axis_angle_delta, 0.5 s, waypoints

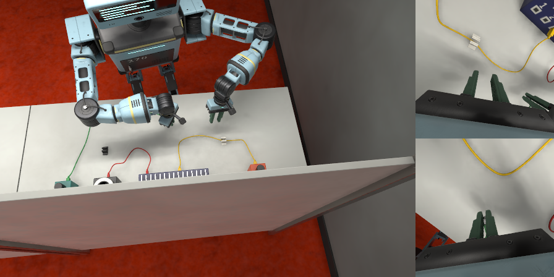R 419 25 59, -6 6 -100, 76 -65 -8, 7. L 487 225 101, 22 -24 -94, 0 -97 24, 29. Base. Camera 1070 -32 1341, -37 14 -92, 30 95 3

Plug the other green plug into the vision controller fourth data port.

right position: 5.1 -3.7 1.0; rotation: 0.51 0.39 -0.77 30.7; gripper: 0.0
left position: -0.8 -12.3 1.0; rotation: -0.98 -0.19 0.10 18.5; gripper: 3.2
base: 0.0 0.0 0.0
